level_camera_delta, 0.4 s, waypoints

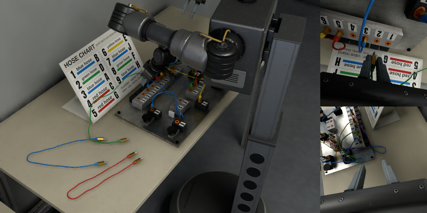R 150 988 1795, -38 82 -44, -75 0 66, 40. L -54 1109 1403, -41 87 29, -57 0 -82, 13. Base. Camera 1232, 1 67 74, 100 -1 0

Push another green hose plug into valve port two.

R500500500 L500526499500500500487
